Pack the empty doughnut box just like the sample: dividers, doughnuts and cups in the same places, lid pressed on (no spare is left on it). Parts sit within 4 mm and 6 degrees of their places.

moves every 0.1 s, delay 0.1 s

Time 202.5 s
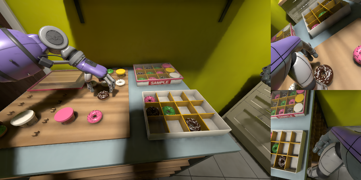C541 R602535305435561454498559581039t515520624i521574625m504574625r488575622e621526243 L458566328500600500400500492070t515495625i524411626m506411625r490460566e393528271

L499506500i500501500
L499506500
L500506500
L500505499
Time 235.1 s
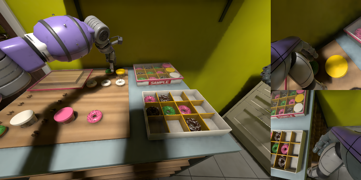C541 R601535305435561454498559581039t515520624i521574625m504574625r488575622e621526243 L461561378500600499507499400069t515496624i523411625m506411626r490460566e423522290

L478508523
L484513518
L491513511
L495509507
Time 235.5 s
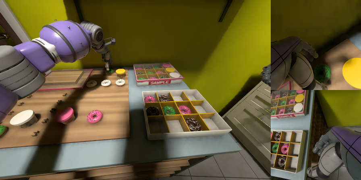C541 R602535305435561454498559581039t515520624i521574625m504574625r488575622e621526242 L453565386501600499507499400069t515496624i523411625m506411626r490460566e428525292

L498504503
hold
L500500500
hold
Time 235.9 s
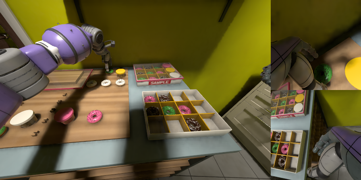C541 R602535305435561454498559581039t515520624i521574625m504574625r488575622e621526243 L453566387500600500508500400069t515496624i523411625m506411626r490460566e429526292

hold
L500501500
L500502501t500499500
L500504501
L500505501500499500500
L499506500
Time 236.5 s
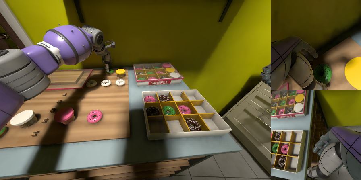C541 R602535305435561454498559581039t515520624i521574625m504574625r488575622e621526243 L453568387500600500508500400069t515495624i523411625m506411626r490460566e430526292

L500505500
L500505500
L500505500
L500506500
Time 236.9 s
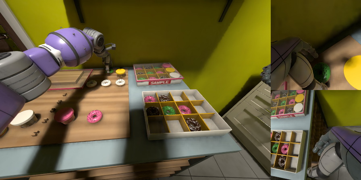C541 R602535305435561454498559581039t515520624i521574625m504574625r488575622e621526243 L453570387500600500508500400069t515495624i524411625m506411626r490460566e429528292

L500506500
L500505500e500499500
L500505500
L500504500
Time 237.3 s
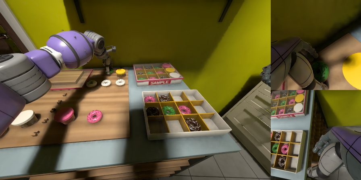C541 R601535305435561454498559581039t515520624i521574625m504574625r488575622e621526242 L453573387500600500509500400069t515495624i523411625m506411626r490460566e429528292

L500504500
hold
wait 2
Lt500494500i500506500m500506500
Lt500489500i500511500m500511500
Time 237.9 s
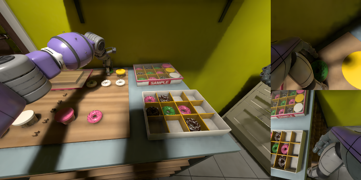C541 R602535305435561454498559581039t515520624i521574625m504574625r488575622e621526242 L453574387500600500508500400068t515495624i523412625m506411626r490460566e429529292

Lt501496500i500502500m500502499
Li500501500m500501500
Lt500497500i500504500m500504500
Li500505500m500505500
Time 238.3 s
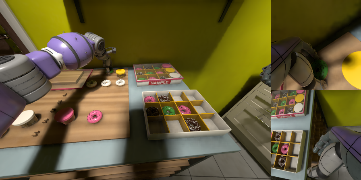C541 R602535305435561454498559581039t515520624i521574625m504574625r488575622e621526242 L453574387500600500508500400057t515489624i524418625m506417625r490460566e429529292

Li500504500m500504500
Lt500497500i500501500m500501500
Lt501494500m500502500r500500497
Li500501500
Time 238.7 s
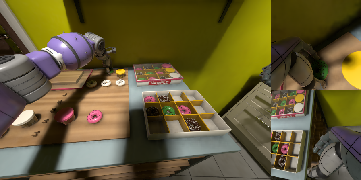C541 R601535305435561454498559581039t515520624i521574625m504574625r488575622e621526242 L453573387500600500508500400051t515487625i524421625m506421626r490459565e429529292

Lt501493499i500503500m500504499r500500497
Lt500494499i500504500r500500497
hold
Lr500499498
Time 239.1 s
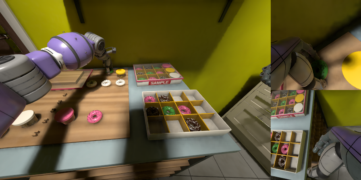C541 R601535305435561454498559581039t515520624i521574625m504574625r488575622e621526242 L453573387500600500508500400050t515486624i524422626m507421625r490459561e429529292

hold
L500499500
L500496500
L500491500
L500485499
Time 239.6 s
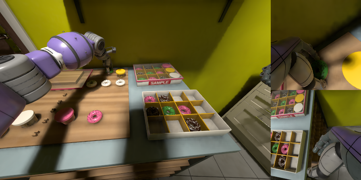C541 R602535305435561454498559581039t515520624i521574625m504574625r488575622e621526242 L453572387500600500508500400050t515486624i524422626m507421625r490458560e429528292

L502479496500501500500
L505476492500502500500
L510480486500503500500
L514488479500504500500
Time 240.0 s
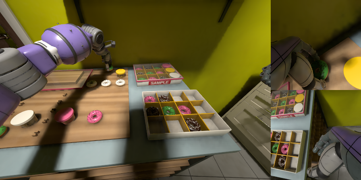C541 R602535305435561454498559581039t515520624i521574625m504574625r488575622e621526242 L454564385500600500506500400050t515486624i524422626m507421625r490458560e426524291

L516496474499506500500e478495492
L517498472499506500500
L518499472499506500500
L518500473500506500500
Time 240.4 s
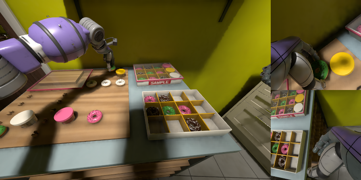C541 R602535305435561454498559581039t515520624i521574625m504574625r488575622e621526243 L461561374500600500499500400050t515486624i524422626m507421625r490458560e417522287

L518500472499506500500
L516499471499506500500
L517498472499507500500
L518499473499506500500e492496495
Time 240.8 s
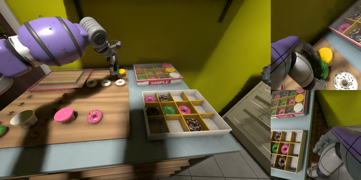C541 R602535305435561454498559581039t515520624i521574625m504574625r488575622e621526243 L468561362499600500490500401050t515486624i524422626m507421625r490458560e412522285

L520500475499506500500
L522500476500506500500
L523499478500506499500
L523500479499507499500
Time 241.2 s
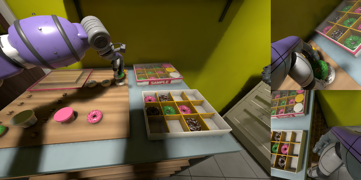C541 R602535305435561454498559581039t515520624i521574625m504574625r488575622e621526243 L477560351499600501481500402050t515486624i524422626m507421625r490458560e411521284

L523500480499508500500
L522499482500509500500
L520499485500510500500
L518499488499512500500e505497502
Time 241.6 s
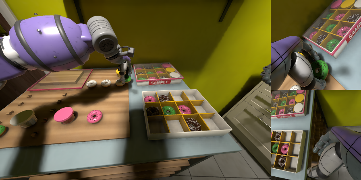C541 R602535305435561454498559581039t515520624i521574625m504574625r488575622e621526243 L487560343500600500469500405050t515486624i524422626m507421625r490458560e412522285

L518499489499513500500
L519499490500513500500
L519501491500513500500
L520501492500514499500
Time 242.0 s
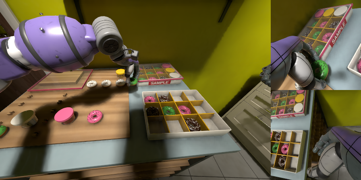C541 R601535305435561454498559581039t515520624i521574625m504574625r488575622e621526242 L495560339499600500452500412050t515486624i524422626m507421625r490458560e415522287

L520500492500513499500t501494500r500500499
L520499492500513500500
L521499492500514500500
L522500492500514500500
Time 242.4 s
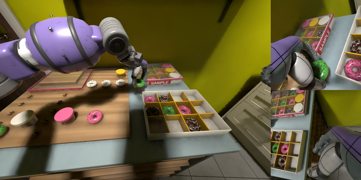C541 R602535305435561454498559581039t515520624i521574625m504574625r488575622e621526242 L503560335499600500435500424050t516486625i524422626m507421625r490458559e419523289

L522500493500513500500
L523500493500513500500e514499505
L523501494500513499500
L523500494500513499500
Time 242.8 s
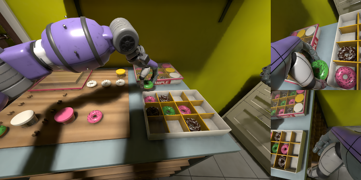C541 R601535305435561454498559581039t515520624i521574625m504574625r488575622e621526242 L513560332499600500421500438050t516486625i524422626m507421625r490458559e426523291

L521500495500513500500
L522501495500514500500
L523501495500513500500
L523500495500513500500
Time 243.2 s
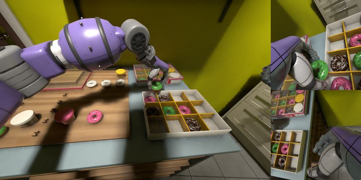C541 R601535305435561454498559581039t515520624i521574625m504574625r488575622e621526243 L522561330500600500411500455050t516486625i524422626m507421625r490458559e434525293

L523500494500513500500
L523500494500513500500
L523500495500513500500
L523500495500514499500
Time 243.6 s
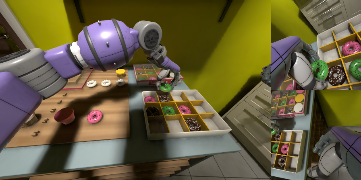C541 R601535305435561454498559581039t515520624i521574625m504574625r488575622e621526243 L532561328499600500404499473050t516486625i524422626m507421625r490458559e444527295

L521501495500513499500e523501501
L520503494500513500500
L519505494501510500500
L517509494e514497500
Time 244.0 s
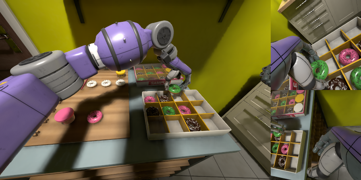C541 R601535305435561454498559581039t515520624i521574625m504574625r488575622e621526242 L541562326500600500400500492050t516486625i524422626m507421625r490458559e453528295

L512508495500501500500e508492500
L507506496
L503504497e501496500
hold
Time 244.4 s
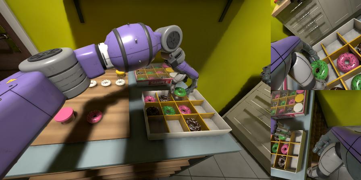C541 R602535305435561454498559581039t515520624i521574625m504574625r488575622e621526243 L546564323500600500400500494050t516486625i524422626m507421625r490458559e455526294

L500500500
hold
hold
L500500500
L500502500e500497500
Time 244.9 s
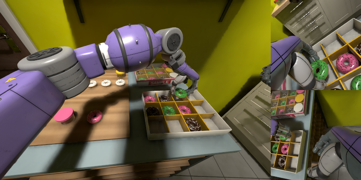C541 R601535305435561454498559581039t515520624i521574625m504574625r488575622e621526243 L546565323500600500400500494050t516486625i524422626m507421625r490458559e455525294

L500504500
L500504500e499495500
L500503499
hold
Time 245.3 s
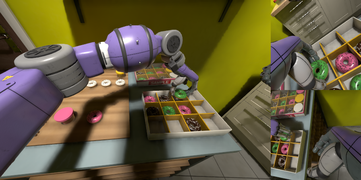C541 R602535305435561454498559581039t515520624i521574625m504574625r488575622e621526243 L546566323500600500400500494050t516486625i524422626m507421625r490458559e455523294

L500500500
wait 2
Lt500495500i499502500m500502500
Lt500496500r500500501
L500501500r500500502
Lt500497500i500501500m500502500
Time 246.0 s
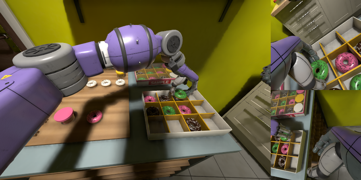C541 R602535305435561454498559581039t515520624i521574625m504574625r488575622e621526243 L546566323500600500400500494050t516486625i523422626m507421626r490458559e455524294

L500501500r500501502
hold
Lr500500502
Lt500497499m500501499
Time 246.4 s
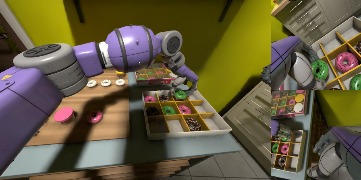C541 R602535305435561454498559581039t515520624i521574625m504574625r488575622e621526243 L546566323500600500400500494051t515487625i524421626m507421626r490459562e455524294

Lr500500501
Lt500499500m500501500
Lt500500501i500501500m500500501r500500499
Lt500501501i500499500m500499501r500500499
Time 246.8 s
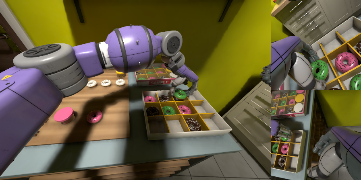C541 R602535305435561454498559581039t515520624i521574625m504574625r488575622e621526243 L546566323500600500400500494052t515488625i524421626m507421626r490459563e455524294

Lt500501500i500498500m500498500
Lt500502500i500497500m500497500
Lt500503500i500495500m500496500
Lt500504500i500494500m500495500r500500502
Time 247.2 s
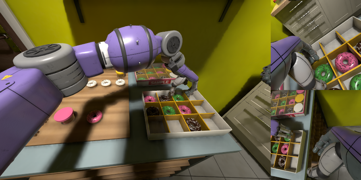C541 R602535305435561454498559581039t515520624i521574625m504574625r488575622e621526243 L546566323500600500400500494057t515490625i524418626m507417626r490459562e455524294

Lm500496499r500501503
hold
Lr500500502
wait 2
L500496500
